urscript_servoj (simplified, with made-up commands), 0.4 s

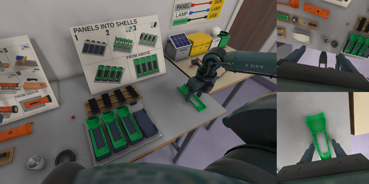R joints 57 89 -74 112 -98 71 -155, 359 -443 22, 7 0 -100, -1 -100 0, 57. L joints 118 56 -96 119 -68 97 -116, 367 216 244, 0 0 -100, 0 -100 0, 110. Torso joints 366. Base. Head -26 46. Camera 102 -36 475, 63 -31 -72, -44 -90 0
right: servoj([0.9909, 1.5595, -1.2898, 1.9500, -1.7186, 1.2337, -2.7132])
right: rq_move(123)
left: servoj([2.0549, 0.9753, -1.6797, 2.0794, -1.1910, 1.6939, -2.0274])
left: rq_move(0)
set_torso([0.366])
set_base([0.000, 0.000, 0.0000])
set_head([-0.4594, 0.7984])

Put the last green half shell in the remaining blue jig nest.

right: servoj([0.9855, 1.5542, -1.2938, 1.9440, -1.7242, 1.2245, -2.7131])
right: rq_move(174)
set_base([0.000, 0.000, 0.0001])
set_head([-0.4604, 0.7978])
